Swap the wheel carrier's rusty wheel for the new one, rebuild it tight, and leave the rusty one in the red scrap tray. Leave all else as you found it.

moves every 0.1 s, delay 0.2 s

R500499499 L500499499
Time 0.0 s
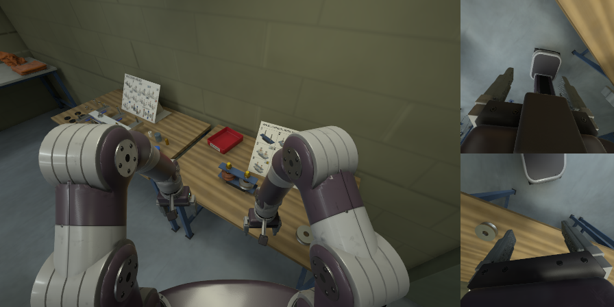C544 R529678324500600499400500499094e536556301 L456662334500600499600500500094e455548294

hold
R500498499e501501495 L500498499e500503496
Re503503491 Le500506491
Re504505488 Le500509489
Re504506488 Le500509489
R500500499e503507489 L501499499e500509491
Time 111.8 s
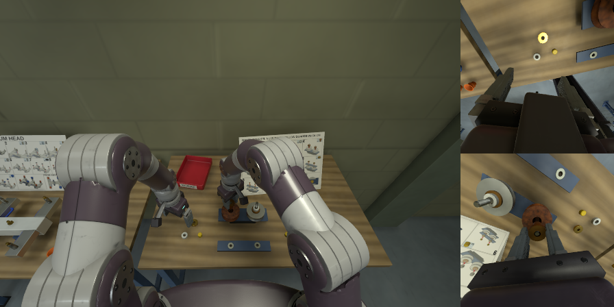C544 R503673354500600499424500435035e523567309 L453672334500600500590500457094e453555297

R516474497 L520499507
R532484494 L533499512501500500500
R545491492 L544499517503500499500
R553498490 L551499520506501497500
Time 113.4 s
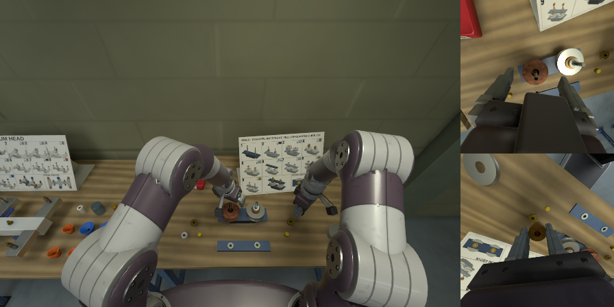C544 R575675341499600499424499435035e563560303 L502673355513596526590500456094e476563302

R553516489
R552517489
R551517489
R549517490
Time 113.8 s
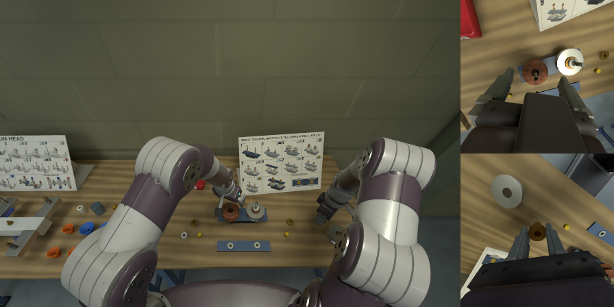C544 R597682336499600499424498435035e576567304 L502673355513596526590500456094e475563302

R546517490
R536514492
R524510494
R511505497
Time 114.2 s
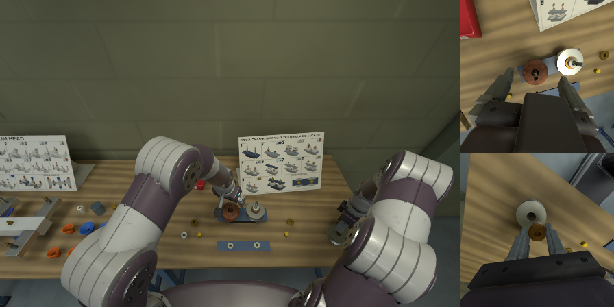C544 R615690333499600499424499435035e588575304 L501673355513596526590500456094e475563302

hold
hold
hold
hold
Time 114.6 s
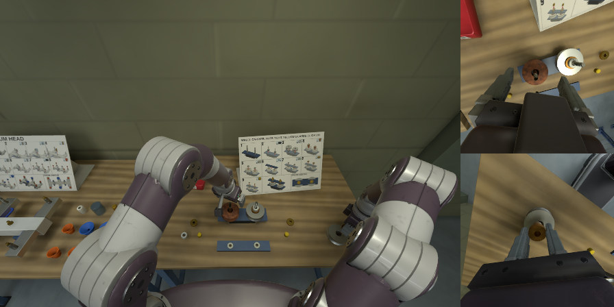C544 R618691332500600499424499435035e590577304 L501673355513596526590500456094e475563302

hold
R499498499 L498499499
R498498499 L497500499
hold
hold
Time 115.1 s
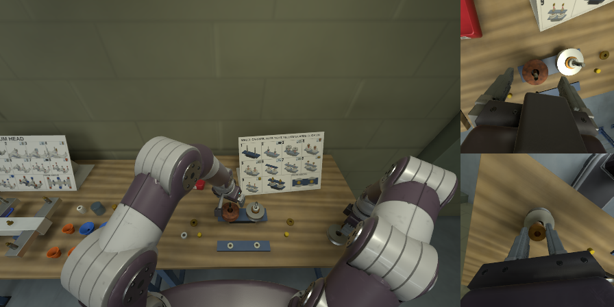C544 R618691332500600499424499435035e590577304 L501674355513596526590500456094e475563302

hold
L499507499501499500500
L499516499
L499525499
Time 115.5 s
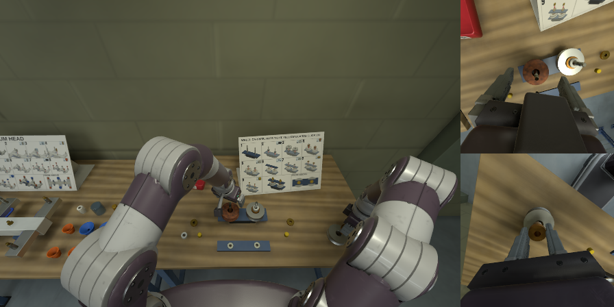C544 R618691332500600499424499435035e590577304 L501675356513596526590500457094e475563303

L499530499
L499532498
L499531498
L499528498
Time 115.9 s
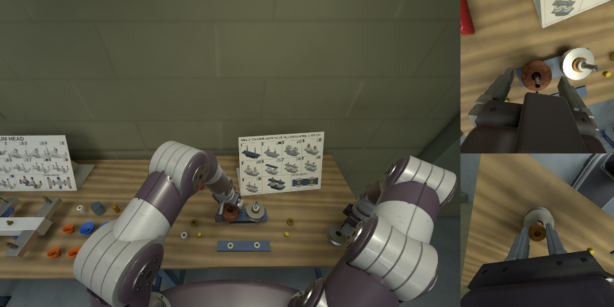C544 R618691332500600499424499435035e590577304 L501687355513596526590500457094e478571308

R499499499 L499523498
R496506501 L499514498
R493512502 L499506499500500500460
R494511501 L499501500500500500460
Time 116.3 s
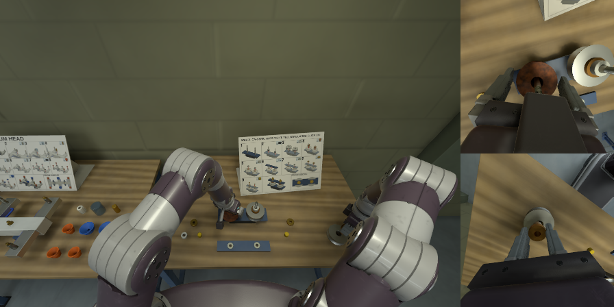C544 R618692333500600499424499435035e590578304 L501697355513596526590500457094e480579312

R497507499 L498499499500500500460
R499505499 L498499499500500500490
R499504499 L498499499500500500490
R499502499 L499499499500500500490
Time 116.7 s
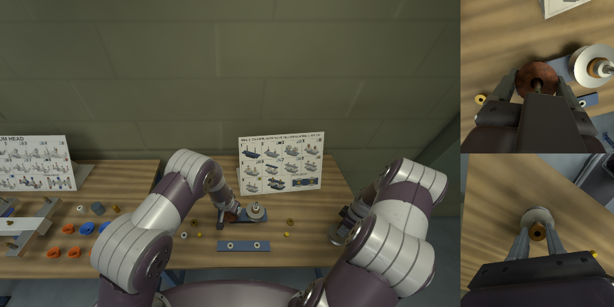C544 R616697333500600499424499435035e591581306 L501697355513596526590500457079e480579312

R499500499
hold
hold
hold
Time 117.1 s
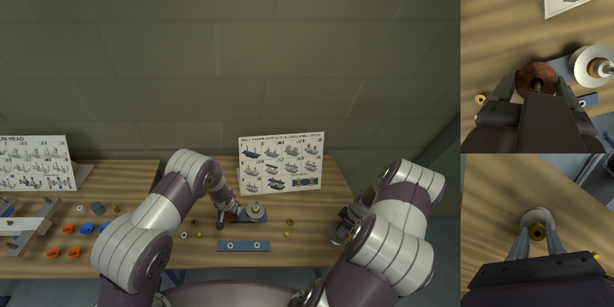C544 R616698333500600499424499435035e591581306 L501697355513596526590500457079e480579312

hold
L498491499
L498482499
L500471500
L500463499
L500460499
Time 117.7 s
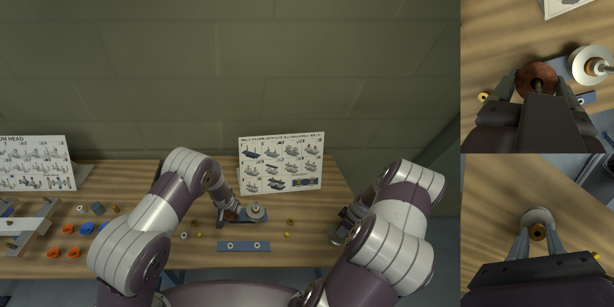C544 R616698333500600499424499435035e591581305 L501692354512596526590500457079e479575309

L500460499
L499464499
L499465501
L495471505501497500500
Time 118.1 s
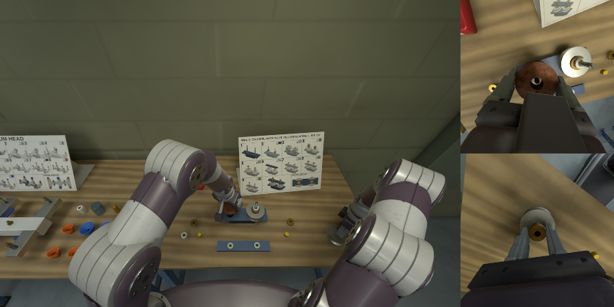C544 R616698333500600499424499435035e591581306 L501677355512596526590500457079e476564303

L489479510501494500500
L480489520501493499500
L472497530500493499500
L466503535500493500500
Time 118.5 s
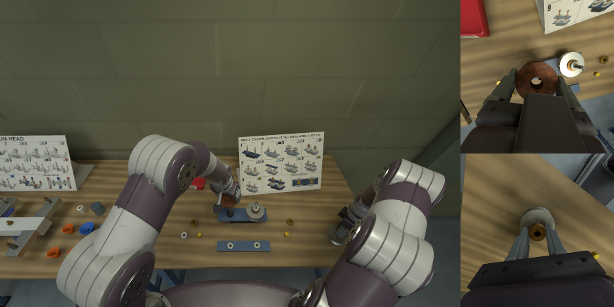C544 R616698333500600499424499435035e591581306 L497669360511596527593500463079e472561302

L464507537501493500500
L464510536501494500500
L464511536501495500500
L464513536502495500500
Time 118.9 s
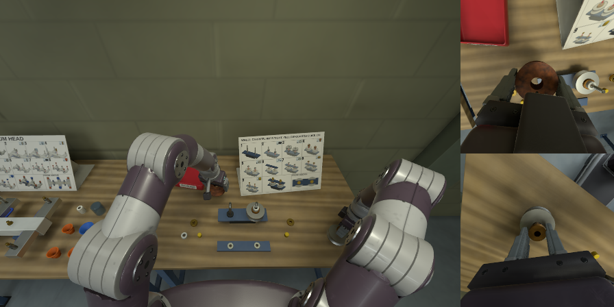C544 R616698333500600499424499435035e591581305 L483674375508596527596499472079e467568312

L464514536502494500500
L465514536501494500500
L465515536501495500500
L466515535501495500500
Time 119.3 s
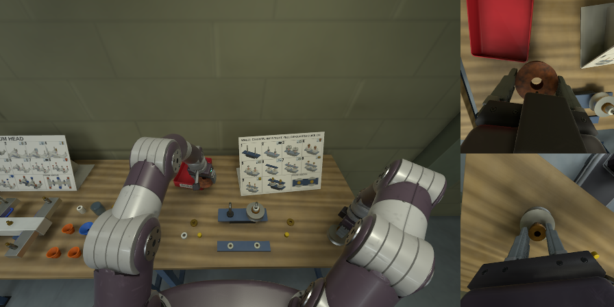C544 R616698333500600499424499435035e591581305 L468681390506596528598499480079e460579322

R499500498 L466516535502494500500
R499507498 L467515534502493501500
R499514498 L469514530501492501500
R500513499 L477509522501493500500
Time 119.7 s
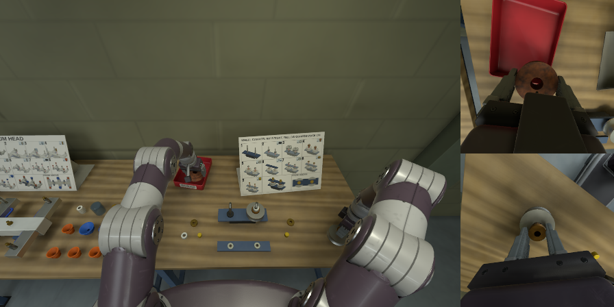C544 R617699332500600499424499435035e592582306 L455690405504596528599500488079e453595330

R500507499 L487504513502494500500
R500502498 L494498505502496500500
hold
L500495499
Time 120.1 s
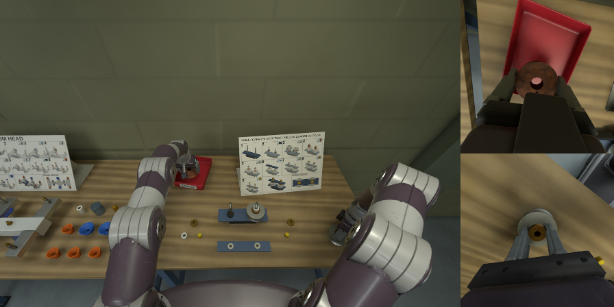C544 R617703332500600499424499435035e593585306 L448694411501596529600500497079e450605333

hold
hold
hold
hold
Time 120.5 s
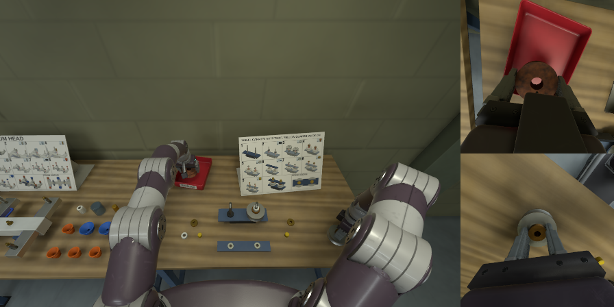C544 R617703332500600499424499435035e593585307 L448694412501596529600500497079e450605333

L500495498
hold
hold
hold
R500499499
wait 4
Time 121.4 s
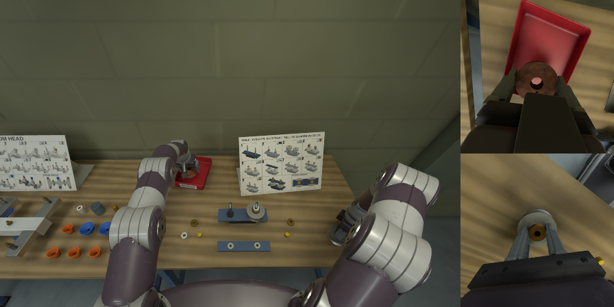C544 R617703333500600499424499435035e593585307 L448693412501596529600500497079e450605333

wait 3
R499499499500500500540 L501504496
R499499499500500500540 L501512494
R500499498500500500540 L501519494
R500499498500500500519 L499520498
L499520498
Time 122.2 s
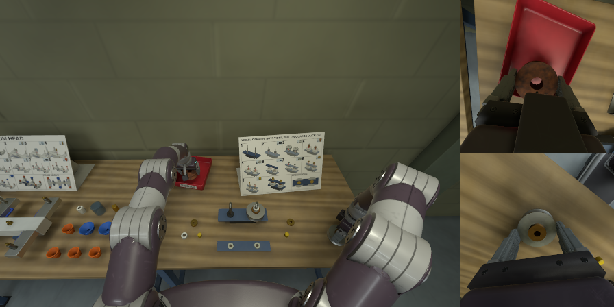C544 R617703333500600499424499435089e593586307 L449699411501596529600500497079e450608334

L499517498
R499498499 L500511498
L500505498
L500502498
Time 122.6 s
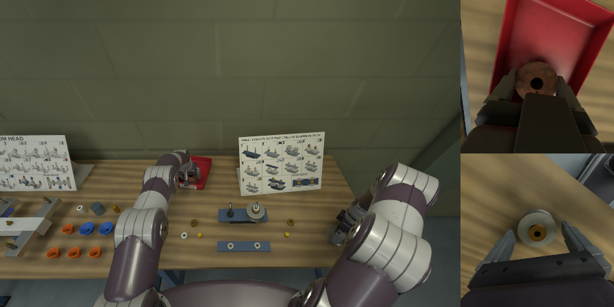C544 R617703332500600498424499435094e593585307 L449708411501596529600500497079e450616334

L499502498
L499502498
hold
hold
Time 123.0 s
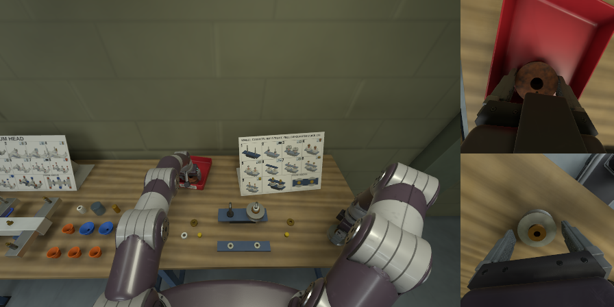C544 R616703333500600499424499435094e593586307 L449708412501595530600500497079e450617335

R498508501501500499500 L499501498
R498515502 L499500498
R498513501501500500500
R499505500
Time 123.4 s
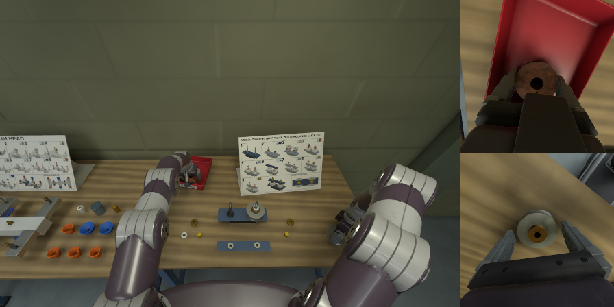C544 R616707333500600499424500435094e593588308 L449708411501595530600500497079e450617335

R499500499
hold
hold
R499499499500500500460 L499502498500500500514
R499499499500500500460
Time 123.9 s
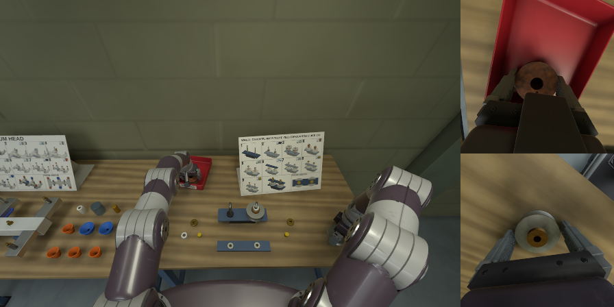C544 R616708334500600500424500435094e593590309 L449708411501595530600500497079e450617335

R499499500500500500460
R499499500500500500490
R499499499500500500490
R499499499500500500490
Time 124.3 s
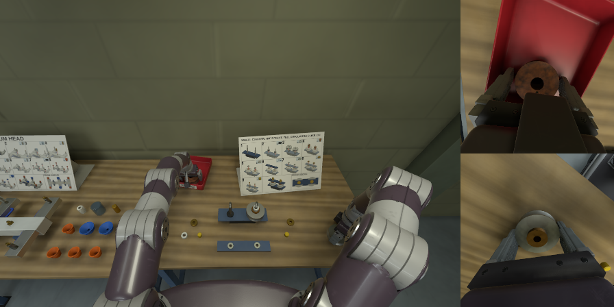C544 R616708334500600500424500435078e593590309 L449709411501596530600500497093e450618335

L500498499
L500491499
L499483499
L499475499
L499472497499500500460
L500475490496500500460
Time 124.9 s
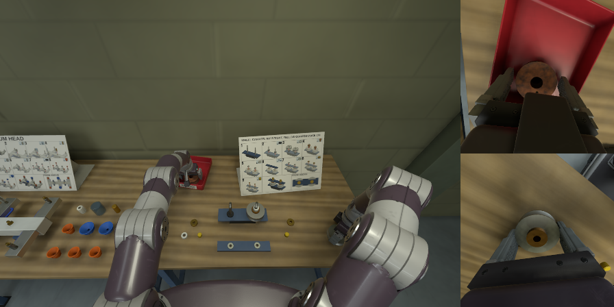C544 R616708333500600500424500435078e594590309 L449705411501595530600500497093e450612334

L500481480493499500466
L501489465492499500500
L502495451491499500500
L502500443491499500500
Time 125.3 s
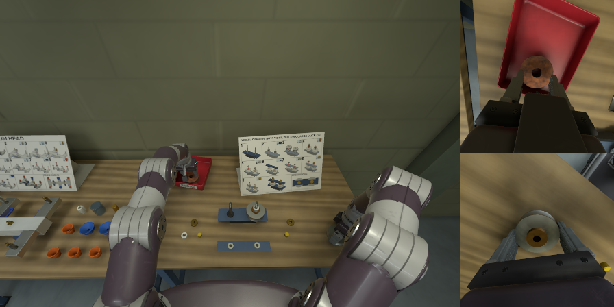C544 R616708333500600500424500435078e594590308 L449695406500597524600500498042e451600332

L502503442492500500500
L502506442493500500500
L502507442493499500500
L502509441492499500500
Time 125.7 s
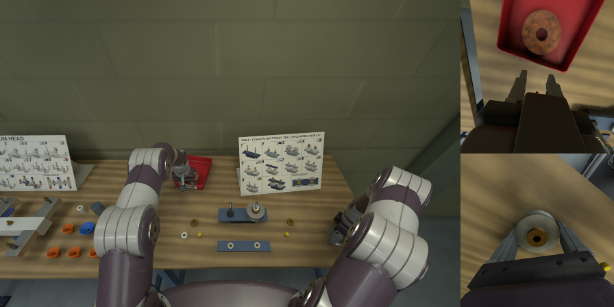C544 R616708334500600500424500435078e594590309 L450696383500599514600500498042e451587326

L502510442493500500500
L501511443493500500500
L501511443494499500500
L502512445495499500500
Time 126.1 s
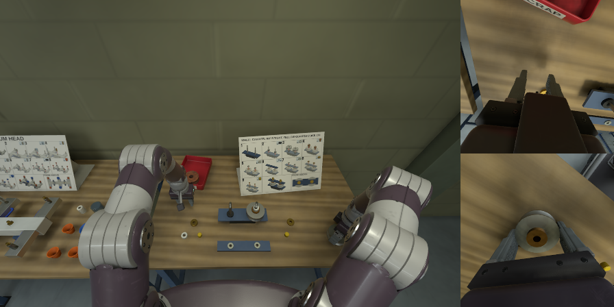C544 R616708334500600500424500435078e594590309 L451699360500600505600500499042e452581321

L502513449
L501511461499499500500
L500508474
L500505487
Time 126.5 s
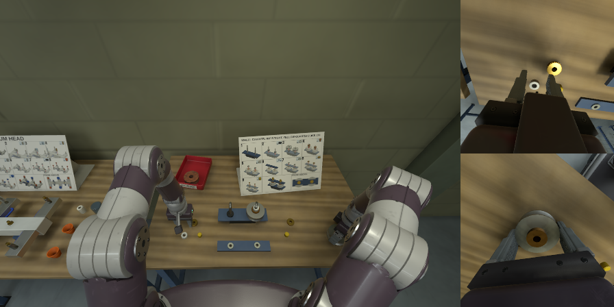C544 R616708334500600500424500435078e593590309 L452705338500600500600500500042e452580317

L500502495
hold
hold
L499499499
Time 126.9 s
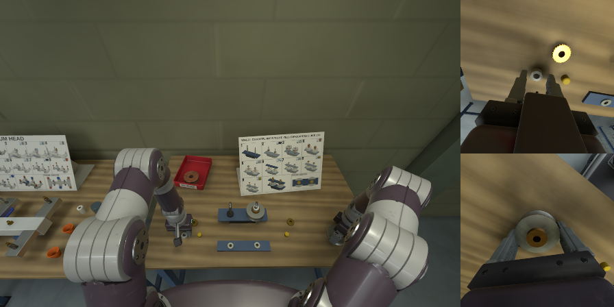C544 R616708334500600500424500435078e593590309 L452706333500600500600500501042e452581317

hold
L499500499
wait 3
R500494499 L498505500
R499487500 L498511500
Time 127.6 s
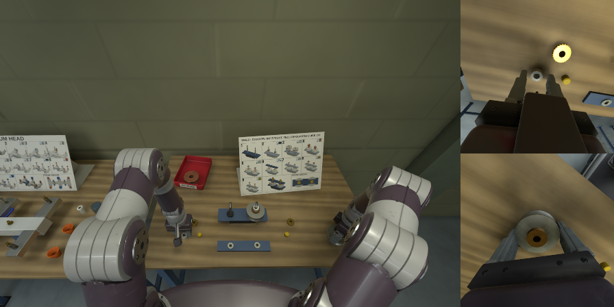C544 R616708334500600500424500435078e593590309 L452707333500600500600500501042e452581317

R493472502 L498510499
R484459503 L498504498500500500460
R471452503 L498501498500500500460
R462455505 L498500498501500500470
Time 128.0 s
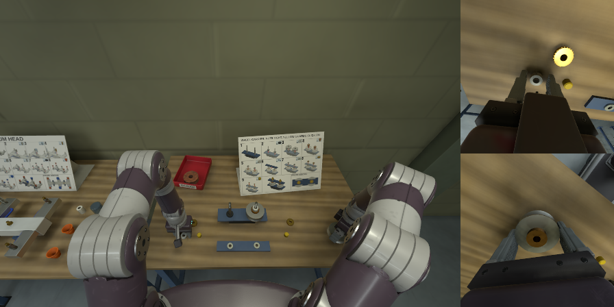C544 R613700334500600500424500435078e589582307 L451710333500600500600500501030e451584318

R455462507
R451468508
R449472508
R448474508
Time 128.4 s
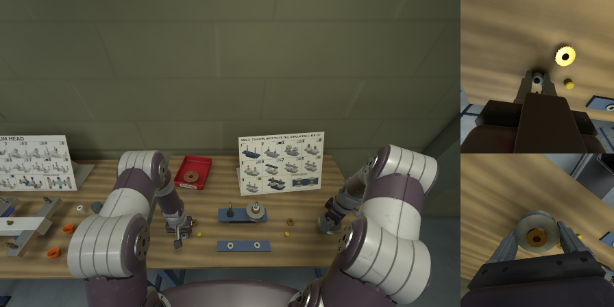C544 R596685337501600500424500435078e576568305 L451710333500600500600500501023e452584319

R447476508
R446477509
R445479509
R444481509
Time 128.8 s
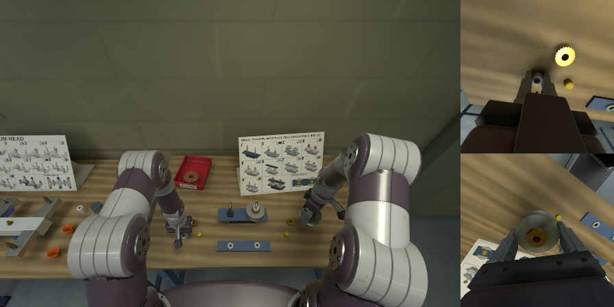C544 R575676341501600499424500435078e562561304 L452710333500600500600500501023e452584319

R444483509
R445484509501500501500
R445485508
R444486509 L500500499
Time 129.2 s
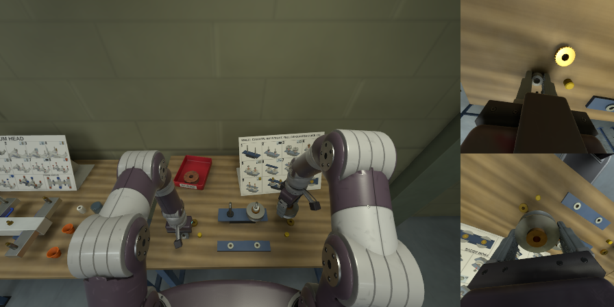C544 R552670346501600500424500435078e549558303 L452710333500600500600500501023e452584318

R444488509
R444491509
R443493510
R444495509
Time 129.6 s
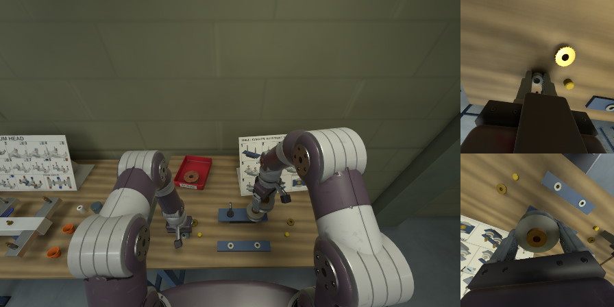C544 R529666350501600500424501435078e538558303 L452710333500600500600500501023e452584319

R446501508
R452506508 L500500499500500500500
R466510505
R481510503
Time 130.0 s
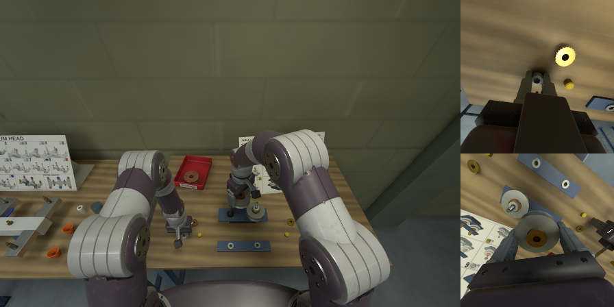C544 R507668354501600500424501435078e527563307 L452710333500600500600500501023e453584318

R493506500
hold
hold
hold
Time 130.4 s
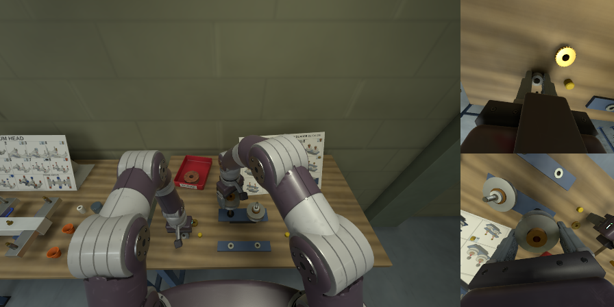C544 R502672355501600500424500435078e523567309 L452710333500600500600500501023e452584318

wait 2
R501497499
hold
R501496499
R501496499
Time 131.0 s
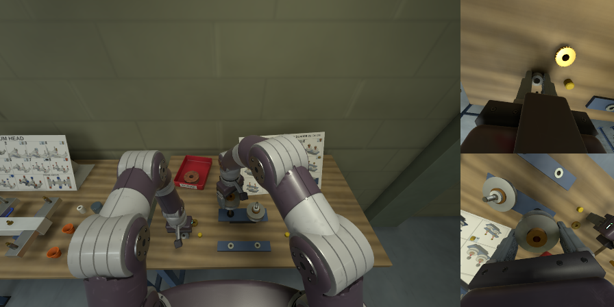C544 R502672355501600500424500435078e523567309 L452710333500600500600500501023e452584318

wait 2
L500496499
L500491499
L501476498
L501462498
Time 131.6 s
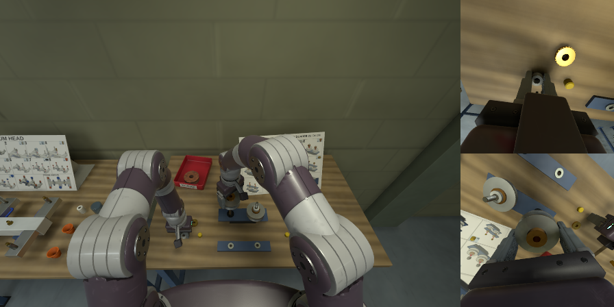C544 R503672355501600500424500435078e524567309 L452709333500600500600500501023e452583318

R501497497 L501450498
R501499496 L501444498
R501502497 L501443499
R501504498 L501446499
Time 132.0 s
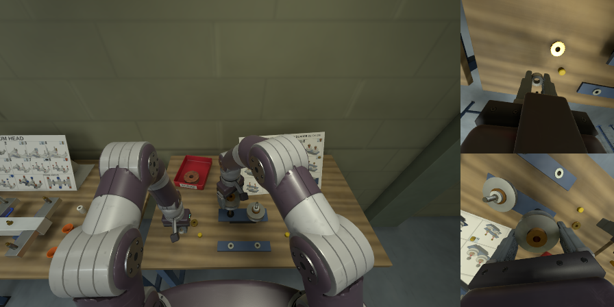C544 R503673354501600500424500435078e523567309 L452690333500600501600500501023e453567308

R501504499 L501458499
R501504499 L500471498
L500485499
L501494499
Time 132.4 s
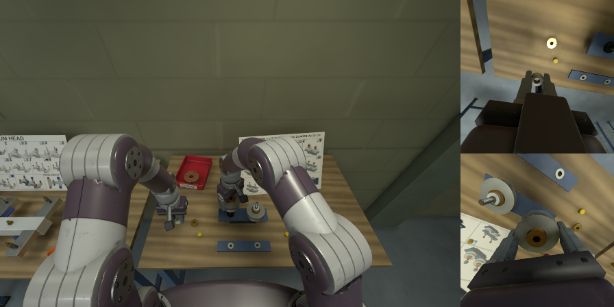C544 R503676354501600500424500435078e523569310 L452672333500600501600500501023e453555297

R500496499
hold
hold
hold
hold
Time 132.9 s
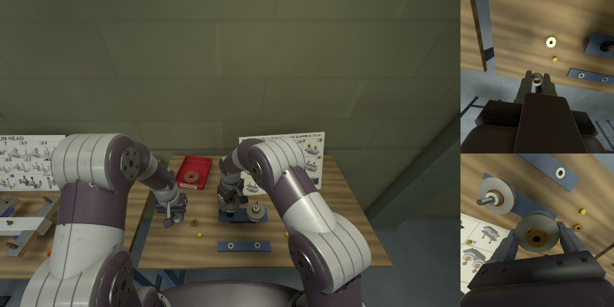C544 R503676354501600500424500435078e523569310 L452671333500600500600500501023e453554296

L502499498
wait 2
L500499499
hold
R501500499
R501508498
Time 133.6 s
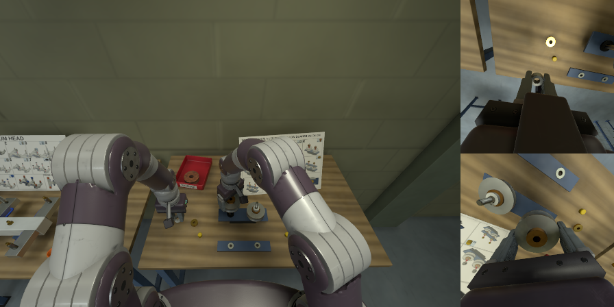C544 R503676354501600500424500435078e523569310 L452671333500600500600500501023e453554296

R501516498
R500520499
R500521499
R500522499
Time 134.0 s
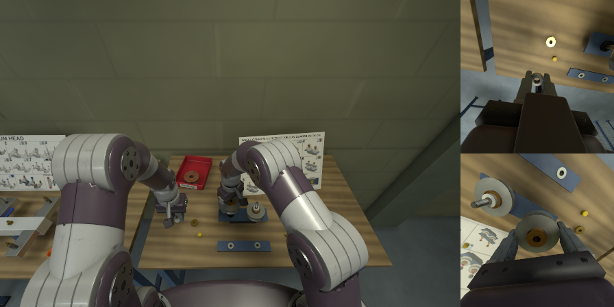C544 R503682354501600500424500435078e522574313 L452671333500600500600500501023e453554296

R501521498
R501518498
R501513499
R500508499
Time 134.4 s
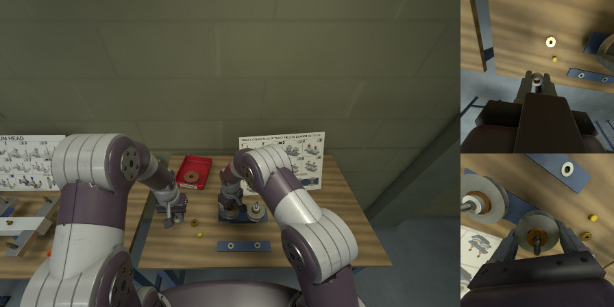C544 R503693354501600500424500435078e520581316 L452671333500600500600500501023e453554296

R500503499
hold
hold
hold
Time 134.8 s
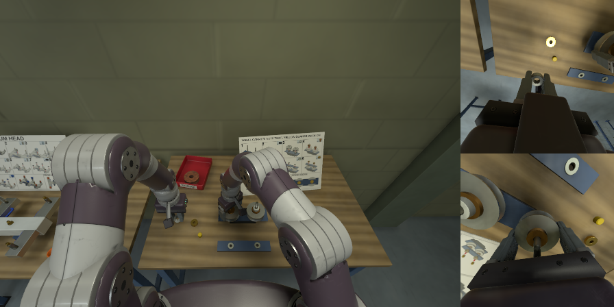C544 R503697355501600501424501435078e519583318 L452671333500600500600500501023e453554296

R500497500
hold
hold
hold
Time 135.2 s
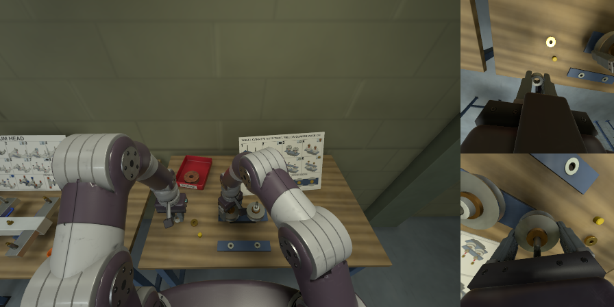C544 R503696355501600500424500435078e520583317 L452671333500600500600500501023e453554296

R501496499
hold
R500496499
hold
hold
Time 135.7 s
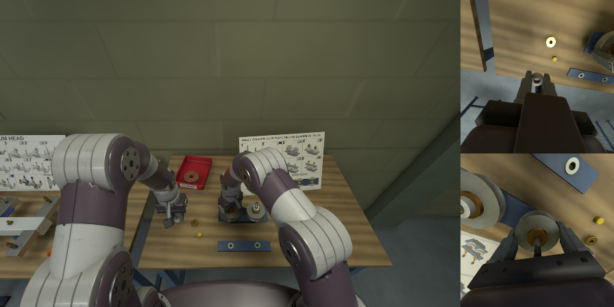C544 R503696354501600500424500435078e520583317 L452671333500600500600500501023e453554296

hold
R501497499500500500516
R501499499
hold
R501500498 L501499499
R501492498
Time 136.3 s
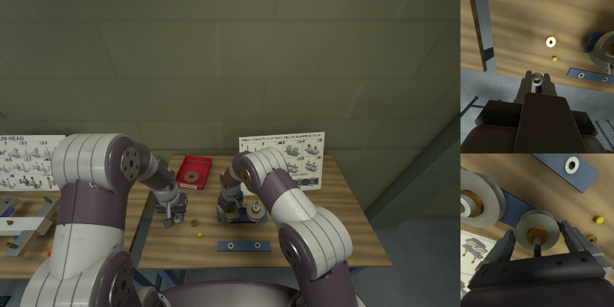C544 R503696355501600500424500435094e520583317 L452671333500600500600500501023e453554296

R501483498
R501472498
R501464498
R500459499
